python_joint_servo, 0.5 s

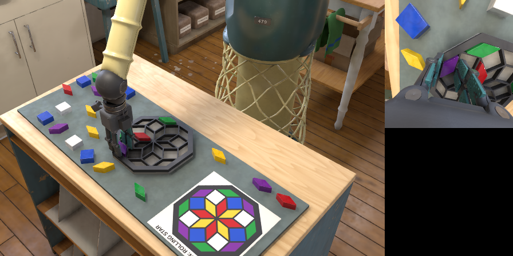R joints 131 3 -6 95 5 -36 -73, 790 -301 55, -1 0 -100, -89 45 1, 36. Torso joints 654. Base. Camera 1649 229 987, -71 -25 -66, -32 95 -1
arm.servo_j([2.285, 0.050, -0.106, 1.664, 0.079, -0.628, -1.272])
arm.gripper.move(0.036)
torso.move(0.654)
base.move(0.000, 0.000, 0.000)

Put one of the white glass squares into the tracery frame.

arm.servo_j([2.310, 0.059, -0.112, 1.664, 0.070, -0.652, -1.276])
